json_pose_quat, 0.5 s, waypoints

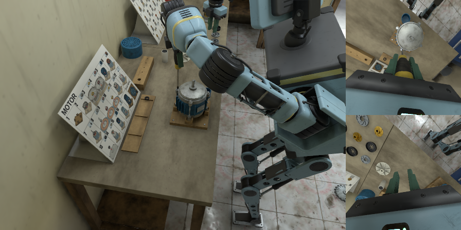R 395 -352 232, 0 0 -100, -77 64 0, 24. L 499 20 289, -12 -3 -99, -37 93 2, 29. Base. Camera 374 877 927, 12 -66 -74, -98 -18 1
{"right": {"position": [0.395, -0.352, 0.232], "rotation": [0.001, -0.424, 0.906, 0.000], "gripper": 0.024}, "left": {"position": [0.499, 0.020, 0.289], "rotation": [0.062, 0.188, -0.980, 0.002], "gripper": 0.029}, "base": [0.000, 0.000, 0.000]}

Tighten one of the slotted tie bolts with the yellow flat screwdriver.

{"right": {"position": [0.396, -0.352, 0.232]}, "left": {"position": [0.502, 0.026, 0.283], "rotation": [0.055, -0.343, -0.937, -0.030], "gripper": 0.000}}
